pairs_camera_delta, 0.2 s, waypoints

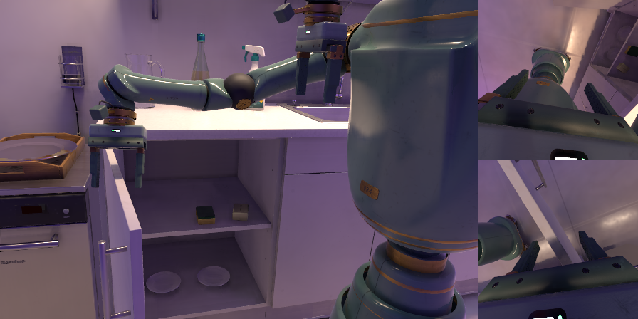R -260 48 721, -1 100 -8, -99 -2 -11, 78. L 144 -130 652, -5 96 29, -25 -29 92, 110. Camera 1132, 5 -96 -29

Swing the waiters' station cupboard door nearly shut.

R: position x=+8 y=+6 z=+7 rotation rx=+0.3 ry=-1.5 rz=-0.5 grip=-33 | L: position x=+0 y=+0 z=+0
